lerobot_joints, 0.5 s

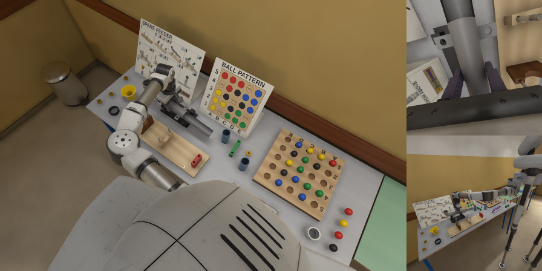R joints -78 94 101 76 84 80 107, 703 396 884, 0 1 -100, -97 26 0, 41. Torso joints 664. Base. Camera 188 20 1770, 42 18 -89, 37 -93 -1
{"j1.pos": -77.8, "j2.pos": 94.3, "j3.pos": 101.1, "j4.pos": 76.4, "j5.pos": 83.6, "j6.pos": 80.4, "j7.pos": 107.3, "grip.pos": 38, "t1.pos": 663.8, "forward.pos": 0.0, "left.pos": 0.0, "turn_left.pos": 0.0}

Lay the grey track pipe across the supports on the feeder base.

{"j1.pos": -87.1, "j2.pos": 97.3, "j3.pos": 99.5, "j4.pos": 85.2, "j5.pos": 82.0, "j6.pos": 81.6, "j7.pos": 108.1, "grip.pos": 29, "t1.pos": 663.9, "forward.pos": -0.1, "left.pos": 0.2, "turn_left.pos": 0.0}
